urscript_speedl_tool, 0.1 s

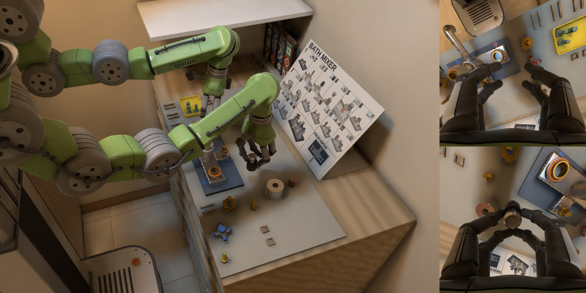R 107 766 690, 1 100 0, -75 1 67, 24, tips 18 -20 146, 18 20 146, -18 5 142, -18 -6 142. L -36 736 874, -17 98 1, 9 0 100, 37, tips 19 26 147, 18 -26 146, -18 -26 147, -18 26 147. Base. Camera 896, 0 72 69, 100 0 0

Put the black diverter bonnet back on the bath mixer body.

speedl(in_tool([-0.062, 0.236, -0.015, -0.02, -0.03, -0.79]), a=5) # right
rq_move(237) # right
set_thumb([0.000, 0.000, 0.000]) # right
set_index([0.000, 0.000, 0.000]) # right
set_middle([0.000, 0.000, 0.000]) # right
set_ring([0.000, 0.000, 0.000]) # right
speedl(in_tool([0.142, 0.203, 0.072, 0.10, -0.34, -0.80]), a=5) # left
rq_move(180) # left
set_thumb([0.000, 0.000, 0.000]) # left
set_index([0.000, 0.000, 0.000]) # left
set_middle([0.000, 0.000, 0.000]) # left
set_ring([0.000, 0.000, 0.000]) # left
set_base([0.000, 0.000, 0.00])
